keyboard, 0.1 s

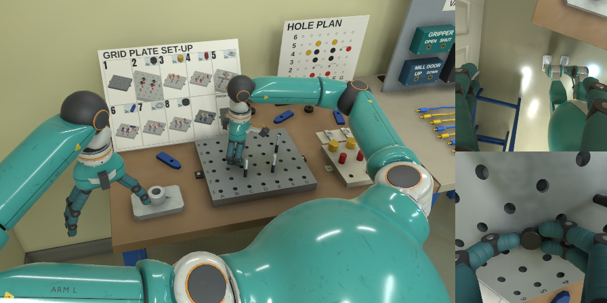R 54 761 861, 1 100 0, -27 0 -96, 21, tips 0 -21 130, 12 16 131, -12 18 130. L -214 598 508, 0 100 0, 87 1 49, 126, tips 0 75 145, 12 -74 147, -12 -74 147. Base. Camera 787, 2 65 76, 100 -3 0

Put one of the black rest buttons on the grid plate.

R> d1 r9 z14 thumb 0 -1 0 index 0 3 0 middle 0 2 0
